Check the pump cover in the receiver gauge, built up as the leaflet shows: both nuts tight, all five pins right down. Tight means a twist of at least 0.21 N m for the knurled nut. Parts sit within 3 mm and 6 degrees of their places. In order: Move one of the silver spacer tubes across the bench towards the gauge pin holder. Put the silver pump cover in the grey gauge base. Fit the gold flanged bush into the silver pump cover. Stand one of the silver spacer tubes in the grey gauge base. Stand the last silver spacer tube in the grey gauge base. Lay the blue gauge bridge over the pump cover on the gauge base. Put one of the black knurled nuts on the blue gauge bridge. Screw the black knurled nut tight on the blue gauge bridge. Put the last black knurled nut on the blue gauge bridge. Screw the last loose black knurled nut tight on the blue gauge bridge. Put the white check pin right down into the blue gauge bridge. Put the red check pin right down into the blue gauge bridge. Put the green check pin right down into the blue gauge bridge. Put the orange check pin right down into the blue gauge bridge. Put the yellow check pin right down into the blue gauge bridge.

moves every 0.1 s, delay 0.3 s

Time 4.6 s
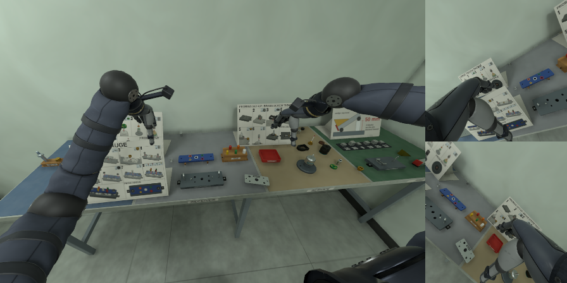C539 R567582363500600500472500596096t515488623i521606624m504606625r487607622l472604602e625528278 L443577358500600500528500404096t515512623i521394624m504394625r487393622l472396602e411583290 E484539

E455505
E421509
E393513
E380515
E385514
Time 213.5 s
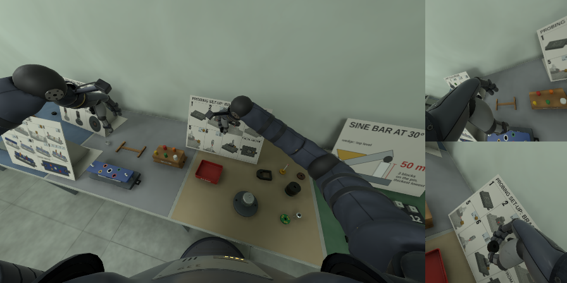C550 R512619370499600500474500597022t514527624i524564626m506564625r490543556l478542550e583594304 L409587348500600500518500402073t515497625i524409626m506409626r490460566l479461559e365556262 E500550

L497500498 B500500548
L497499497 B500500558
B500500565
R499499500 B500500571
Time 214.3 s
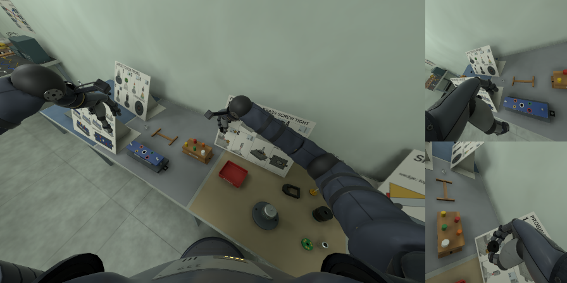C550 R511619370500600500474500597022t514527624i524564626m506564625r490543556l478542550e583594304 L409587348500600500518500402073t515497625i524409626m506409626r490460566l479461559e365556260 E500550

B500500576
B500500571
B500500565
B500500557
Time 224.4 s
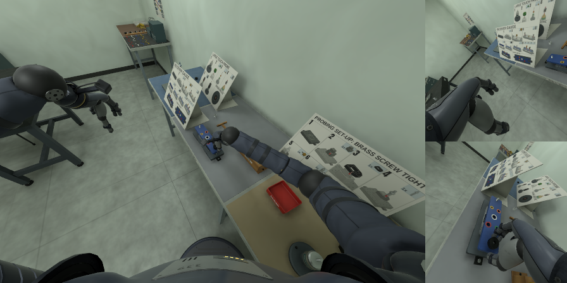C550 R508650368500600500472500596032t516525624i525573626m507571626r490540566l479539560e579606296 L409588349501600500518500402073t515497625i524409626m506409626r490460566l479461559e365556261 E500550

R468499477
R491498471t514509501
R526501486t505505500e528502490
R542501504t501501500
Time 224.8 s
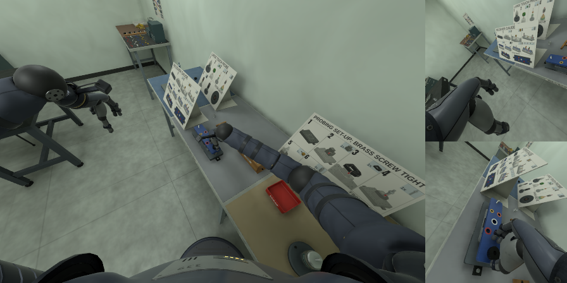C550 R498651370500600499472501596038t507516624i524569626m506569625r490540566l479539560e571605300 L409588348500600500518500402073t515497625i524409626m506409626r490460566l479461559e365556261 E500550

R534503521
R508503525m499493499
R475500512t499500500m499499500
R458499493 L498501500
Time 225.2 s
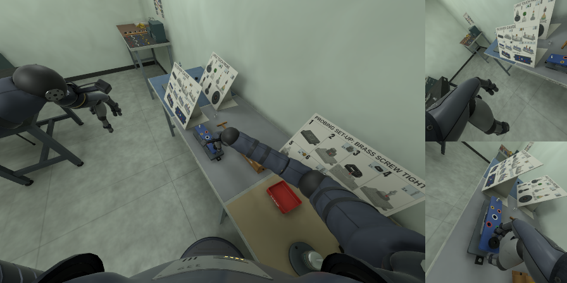C550 R508650367500600500472500596034t516525625i525575626m507572625r490540566l479539560e580606296 L409588348501600500518500402073t515497625i524409626m506409626r490460566l479461559e365556261 E500550

R468498478m500501500 L497501499
R493498474t510509500
R528501488t503503499e529501490
R544501506t500501500e533494494
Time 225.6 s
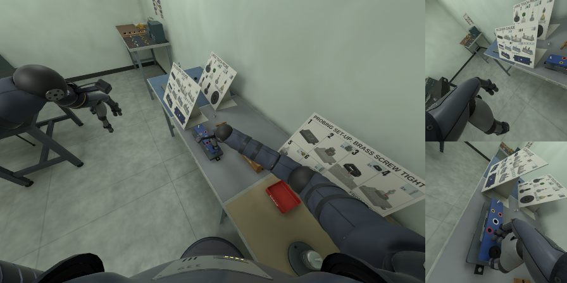C550 R497651369500600499472501596035t511519625i524569626m506569625r490540566l479539560e572606299 L409588349500600500518500402073t515497625i524409626m506409626r490460566l479461559e365556261 E500550

R534503523m499493499
R508503527t499499500m499493499
R475499514m500498500 L501499500
R459499495 L497501500
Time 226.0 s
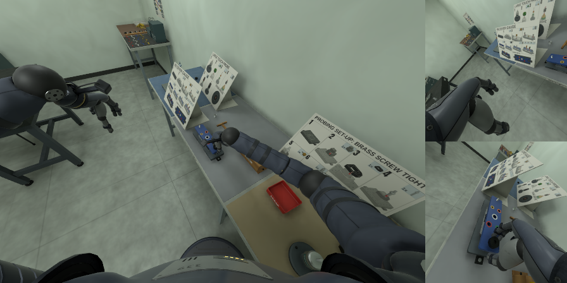C550 R508650367500600500472500596034t515525624i525575626m507572626r490540566l479539560e580606296 L409588348501600500518500402073t515497625i524409626m506409626r490460566l479461559e365556261 E500550

R470499478m500501500
R491498472t513509500
R525500486e527502490
R541501504t501502500e532495493
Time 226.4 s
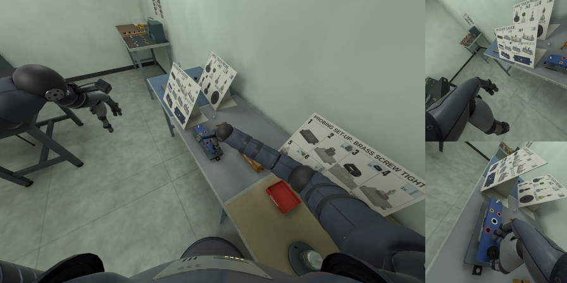C550 R499651370500600499472501596038t507516624i524569626m506568625r490540566l479539560e572605299 L409587348500600500518500402073t515497625i524409626m506409626r490460566l479461559e365556261 E500550

R533503521t499500500m499493498e515491502
R508503526m499493498
R475498514m500498499 L501499500
R456498496m500500501
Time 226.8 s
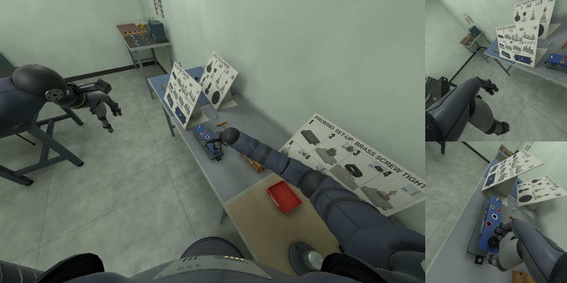C550 R508651367500600500472500596033t516525624i525575626m506572626r490540566l479539560e580606296 L409588348501600500518500402073t515497625i524409626m506409626r490460566l479461559e365556261 E500550

R468498479m500501501
R487498470t513510501 L498500499
R504500480t504505500
R504500492
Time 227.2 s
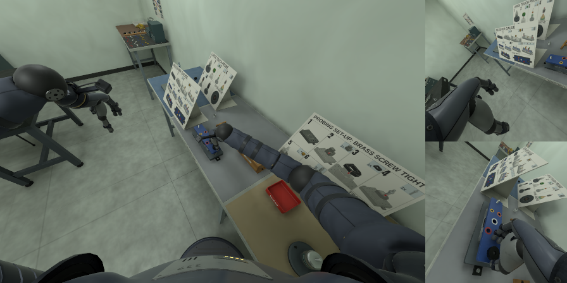C550 R498651370500600499472501596038t508516624i524569626m506569625r490540566l479539560e572605300 L409587349500600500518500402073t515497625i524409626m506409626r490460566l479461559e365556261 E500550

Rt499500500 L502500500
R501501500m500498499
R504501501
R523500505m500498499
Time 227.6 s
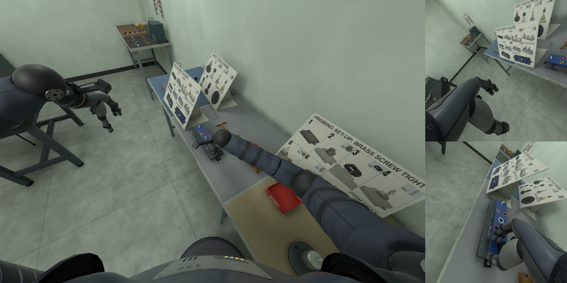C550 R498650363500600500472500596030t516525625i524569626m506571626r490540566l479539560e573608297 L409587348500600500518500402073t515497625i524409626m506409626r490460566l479461559e365556261 E500550

R540499512e528492497
R534500523m498493498
R510501526m498491498 L505498500
R476499513m500499500 L502499500
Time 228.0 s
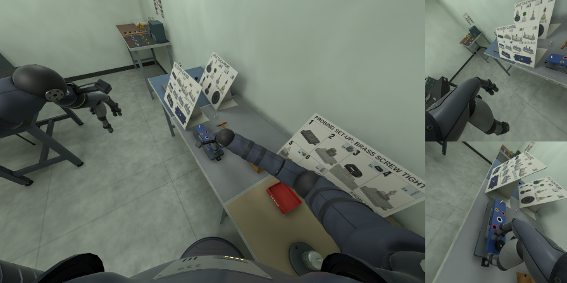C550 R503650365500600500472500596034t515525625i524570626m508578627r490540566l479539560e577608296 L410588348501600500518500402073t515497625i524409626m506409626r490460566l479461559e366556261 E500550

R458500497
R475500489
R499499490t513509500m500501500
R512500496t507509499 L499500499
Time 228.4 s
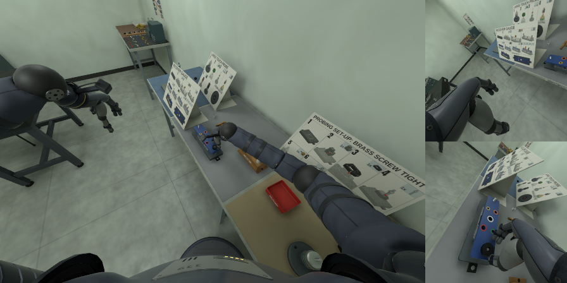C550 R502651372500600499473501596033t507521624i524569626m506568625r490540566l479539560e574604299 L409587348500600500518500402073t515497625i524409626m506409626r490460566l479461559e364556261 E500550

hold
R504500500t501504499 L503499501
Rt499503499 L500500501
Rt497502499
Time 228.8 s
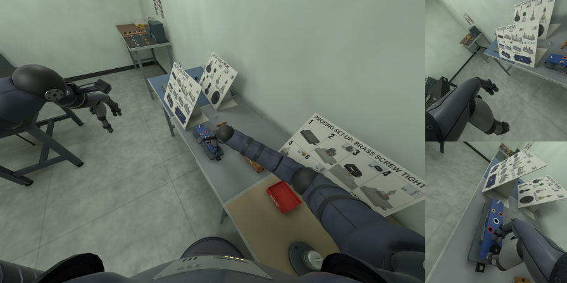C550 R501651369500600499472500596029t518525624i524569626m506569625r490540566l479539560e574606298 L409588348501600500518500402073t515497625i524409626m506409626r490460566l479461559e365556261 E500550

Rt496502500
Rt495502500
R501500500t495502500
R500500499t495502499 L501500500
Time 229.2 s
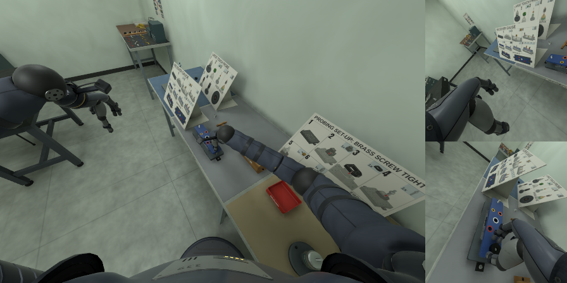C550 R502651369500600499472501596029t519525624i524569626m506569625r490540566l479539560e575606298 L409588348501600500518500402073t515497625i524409626m506409626r490460566l479461559e365556261 E500550

R494500489t495502499
R493500482t495501499
R514501490t499499500e517500494
R537502505t501498501e528494495
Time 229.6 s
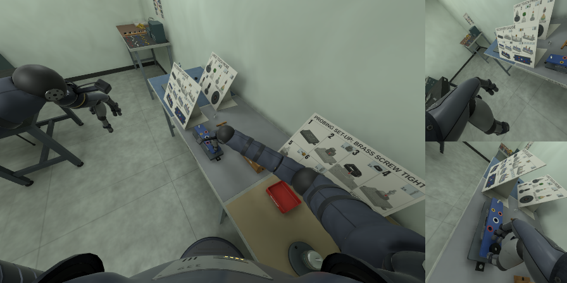C550 R501651367500600499473501596028t515526624i524569626m506569625r490540566l479539560e574607298 L409588348500600500518500402073t515497625i524409626m506409626r490460566l479461559e365556261 E500550

R531502520500501499500t502498501m499490498e514492502
R508502525
R474499513m500499500
R457499494
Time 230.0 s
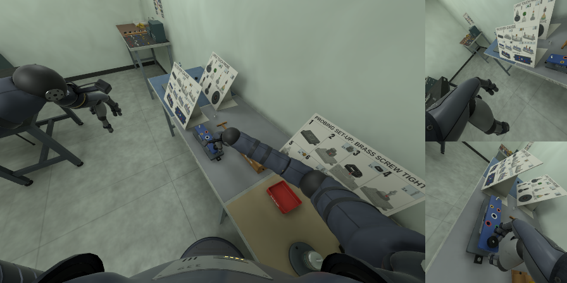C550 R509651367500600500472500596033t514525624i525575626m506571625r490540566l479539560e581606296 L410588348501600500518500402073t515497625i524409626m506409626r490460566l479461559e366556261 E500550

R469499477
R492498471t511508500m500501500
R527501487t504504499 L500499499
R544501506t501501500e533494493
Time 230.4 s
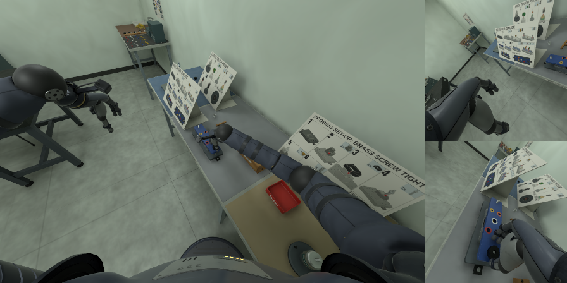C550 R498651368500600500472500596033t512521625i524569626m506568625r490540566l479539560e572606299 L409588348500600500518500402073t515497625i524409626m506409626r490460566l479461559e365556261 E500550

R536502522m498492498 L504499500
R510502526m499493498
R475499512m500499500 L501500500
R457499493
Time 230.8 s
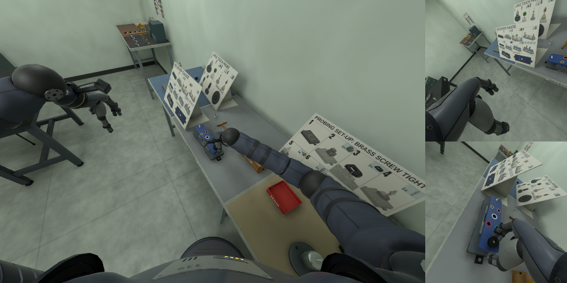C550 R508651367500600500473500596034t516525624i525575626m507572626r490540566l479539560e580606296 L409588348501600500518500402073t515497625i524409626m506409626r490460566l479461559e365556261 E500550

R468499477
R491499473t508507500
R526501487e527501490
R542501506t500501500e532494494
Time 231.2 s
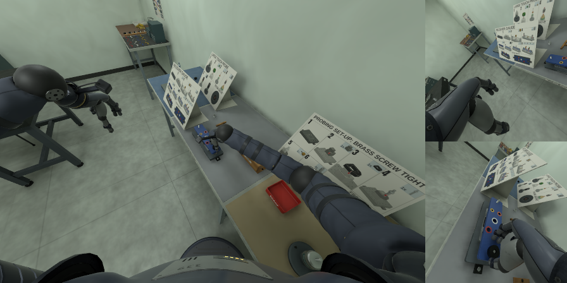C550 R498651369500600500473500596035t511519625i524569626m506569625r490540566l479539560e573605299 L409588348500600500518500402073t515497625i524409626m506409626r490460566l479461559e365556261 E500550

R534502522m498492498
R511503527m499490498
R476500513i499496499m500498499
R458500496i500499500
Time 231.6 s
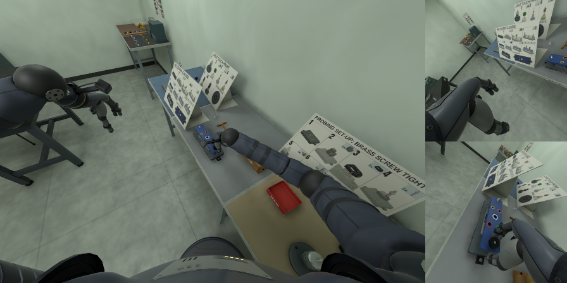C550 R508651367500600500472500596035t516524625i525576626m507573626r490540566l479539560e580606296 L410588348501600500518500402073t515497625i524409626m506409626r490460566l479461559e366556261 E500550

R477498487m500501501
R503497488t512508500m500501501
R516500494t504505499 L499500499
R510500498t501501500 L503499500
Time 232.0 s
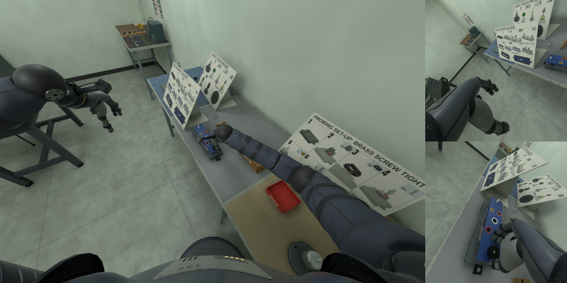C550 R498651370500600499472501596037t508517625i524569625m506568625r490540566l479539560e572605300 L409587348500600500518500402073t515497625i524409626m506409626r490460566l479461559e365556261 E500550

Rt499500500
R500500500
hold
hold
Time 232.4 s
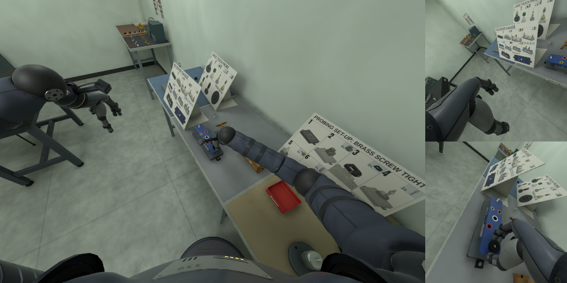C550 R503651368500600500473500596029t516525624i524569626m506569626r490540566l479539560e575606298 L409587348500600500518500402073t515497625i524409626m506409626r490460566l479461559e364556261 E500550

hold
hold
hold
Rt500505500i500495500m500495500
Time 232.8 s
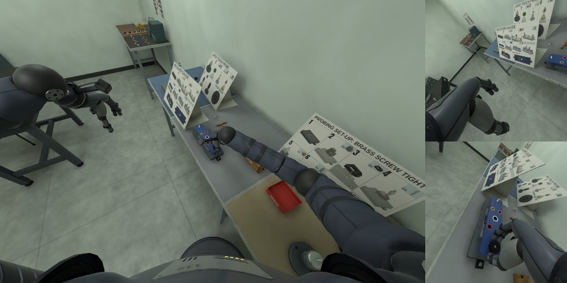C550 R503651368500600500473500596029t515525625i524569626m506569626r490540566l479539560e576606298 L410588348501600500518500402073t515497625i524409626m506409626r490460566l479461559e365556261 E500550

Ri500494500m500494500
Rt500505500i500494500m500494500
Rt500506499i499496499m500496499
Rt502519494i499491497m500491496r500500498l500501498
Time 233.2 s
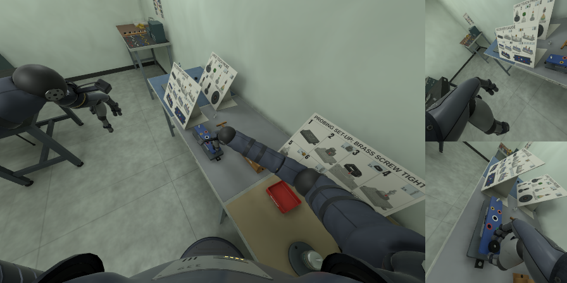C550 R503651368500600500473500596025t515527625i524567626m506567626r490540566l479539560e576606298 L409587348500600500518500402073t515497625i524409626m506409626r490460566l479461559e365556261 E500550

Rt503530488i498485494m499485493r500500497l501500497
Rt504533486i497483494m499483492l501500497
Rt504533486i497482494m499482492r500500497l501500497
Rr500500497
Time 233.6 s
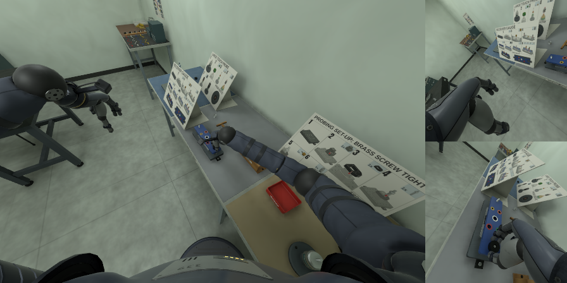C550 R503651368500600500473500596021t515529624i524564625m506565626r490540564l479539558e576606298 L409587348500600500518500402073t515497625i524409626m506409626r490460566l479461559e365556261 E500550

Rl500500498
Rr500500497l500500498
R500500500500501500500
R500500500500508500500r500501497l500501498
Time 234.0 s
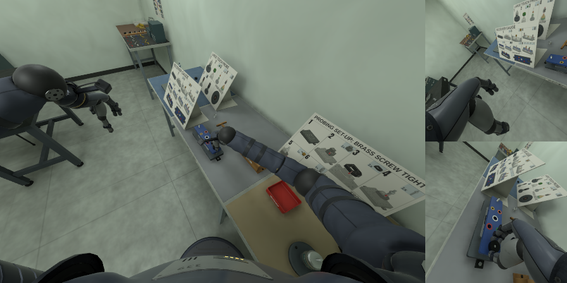C550 R503651368500600500473500596020t515530624i525564626m506565626r490540561l479539555e576606298 L409587348500600500518500402073t515497625i524409626m506409626r490460566l479461559e365556261 E500550

R501500500500516500500
R501500500500520500500e488503500
R502500500500520500500t507533486r499501499l500501499
R502500500500520500500
R502500500500519500500
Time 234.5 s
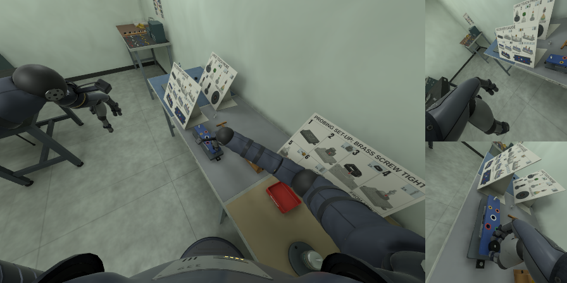C550 R503651368500600500484500599020t513530624i525564625m506565626r490541558l479540553e574608297 L409587348500600500518500402073t515497625i524409626m506409626r490460566l479461559e365556261 E500550

R502501500500516499500t508533486r500501499l500501499
R502501500500513499500
R503501500499509500500
R503501500499505500500t510533486r500501499
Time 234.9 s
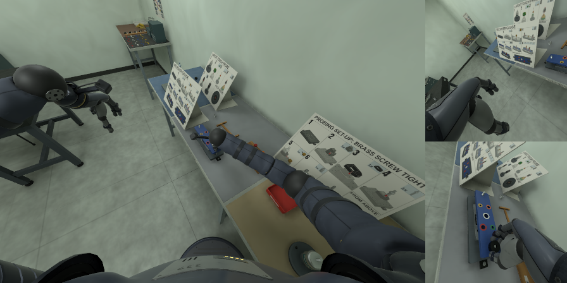C550 R503651368499600500512500599020t512530624i525563625m506566626r490542557l479541552e568609297 L410588348500600500518500402073t515497625i524409626m506409626r490460566l479461559e365556261 E500550

R503501500500504499500
R503501500500504499500
R503501500500504500500
R503501500500504500500t511533485
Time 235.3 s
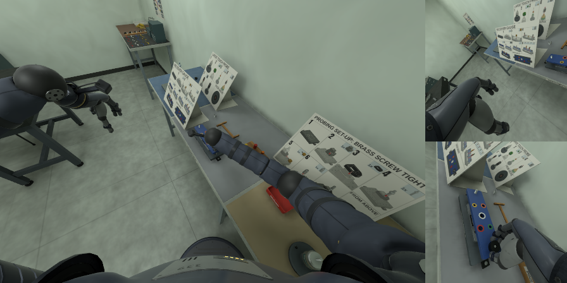C550 R503651368499600500525500597020t512530624i525563625m506566626r490542556l478542551e564610297 L410588348501600500518500402073t515497625i524409626m506409626r490460566l479461559e365556261 E500550

R504501499499504500500
R504501499499504500500t505533486
R504501499500504499500
R504501499500504499500
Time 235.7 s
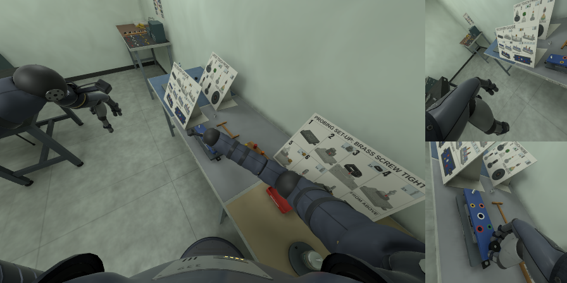C550 R503651368500600500530500595019t517530624i525562625m506566626r490543556l478542551e563610297 L410588348501600500518500402073t515497625i524409626m506409626r490460566l479461559e365556261 E500550

R505501499499505500500
R505501499499505500500
R505501499500504499500
R505501498500504499500
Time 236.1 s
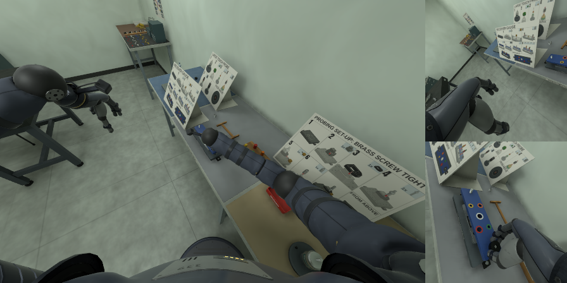C550 R503651368500600501534500594019t518530624i525562625m506566626r490543556l478542551e561610297 L410588348501600500518500402073t515497625i524409626m506409626r490460566l479461559e365556261 E500550

R505501498499504500500
R505501499499505500500t503532486m499481491
R505501498499505499500
R505501498500504499500
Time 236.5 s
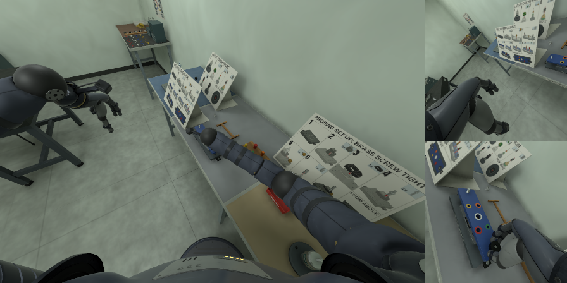C550 R503651368500600501539499592019t517530624i525562625m507566626r490543556l478542551e560610297 L410588348501600500518500402073t515497625i524409626m506409626r490460566l479461559e366556261 E500550

R505501498500504500500
R506501498499504500500
R506501498499505499500
R506501498499505499500
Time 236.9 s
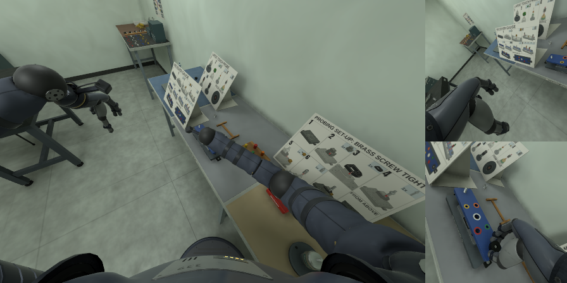C550 R503651368500600500544500590019t516530624i525562625m507566626r490543556l478542551e558610297 L410588348501600500518500402073t515497625i524409626m506409626r490460566l479461559e366556261 E500550

R506501498499504500500
R506501498499505500500
R506501498500508499500
R506501498500510499500
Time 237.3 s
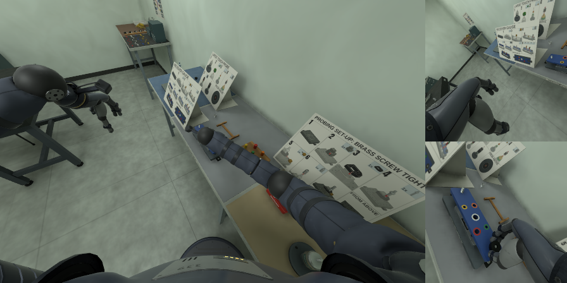C550 R503651368500600500549500587019t515530624i525562625m507567626r490543556l478542551e556610297 L410588348501600500518500402073t515497625i524409626m506409626r490460566l479461559e366556261 E500550

R506501498499511499500t507533486m498479491
R505500499499511500500e492496503
R504500499499511500500e493495504
R504500499499511500500e494494506
